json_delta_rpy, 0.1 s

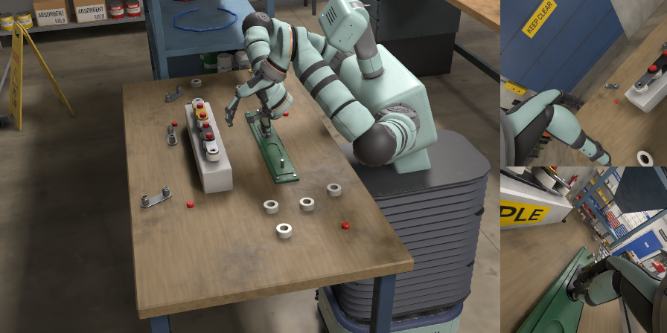R 409 -82 35, -5 -14 -99, 1 -99 14, 3, tips 12 32 104, 21 46 106, 5 48 105. L 515 261 268, 0 0 -100, -100 0 0, 81, tips 13 10 103, 18 -89 104, 3 -90 105. Base. Camera 729 1522 936, -14 -84 -53, -98 19 -4

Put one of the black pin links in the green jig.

{"right": {"grip": 0.12, "thumb": {"thumb_x": 0.0, "thumb_y": -2.4, "thumb_z": -0.1}, "index": {"index_x": 0.4, "index_y": 3.1, "index_z": -0.5}, "middle": {"middle_x": 0.0, "middle_y": 2.5, "middle_z": 0.0}}}
